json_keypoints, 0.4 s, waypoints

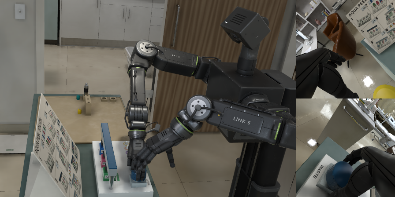R 427 88 89, 1 -2 -100, 10 100 -2, 65, tips 13 0 105, 20 78 105, 5 78 106, -8 34 56, -18 33 48. L 453 345 289, 0 0 -100, -100 0 0, 81, tips 13 10 103, 18 -89 104, 3 -90 105, -11 -90 102, -24 -88 86. Base. Camera 709 1143 836, -24 -89 -39, -97 21 11
{"right": {"points": [426.7, 90.4, 208.9, 423.3, 46.1, 89.6, 431.5, 130.8, 88.2], "thumb": [12.9, 0.3, 104.6], "index": [20.4, 77.6, 105.4], "middle": [5.0, 78.3, 105.7], "ring": [-8.4, 33.7, 55.5], "little": [-18.0, 32.8, 48.3]}, "left": {"points": [453.1, 345.2, 409.3, 402.6, 344.9, 289.3, 503.2, 344.9, 289.2], "thumb": [12.6, 10.3, 103.3], "index": [17.7, -89.0, 104.3], "middle": [3.3, -89.5, 105.3], "ring": [-10.6, -90.1, 102.1], "little": [-23.7, -87.9, 85.7]}, "base": [0.0, 0.0, 0.000]}

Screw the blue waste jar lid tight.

{"right": {"points": [426.2, 88.3, 209.3, 450.6, 52.6, 89.5, 402.2, 122.8, 89.2], "index": [20.4, 77.8, 105.4], "middle": [5.0, 78.5, 105.7], "ring": [-8.5, 33.7, 55.7], "little": [-18.0, 32.8, 49.8]}, "left": {"points": [453.7, 344.2, 409.4, 403.1, 344.0, 289.5, 503.7, 344.0, 289.3]}, "base": [0.1, 0.0, 0.000]}
